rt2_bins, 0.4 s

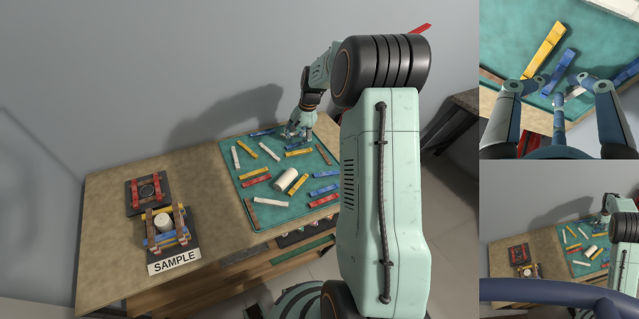R 514 -251 935, 0 0 -100, 100 4 0, 31, tips 0 -23 146, 20 12 146, -20 12 147. Base. Head -22 51. Camera 43 182 1533, 59 -23 -77, -37 -93 0

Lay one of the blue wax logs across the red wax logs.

0 128 128 116 128 128 128 195 128 128 128 128 128 128 128 128 128 128 128 128 128 128
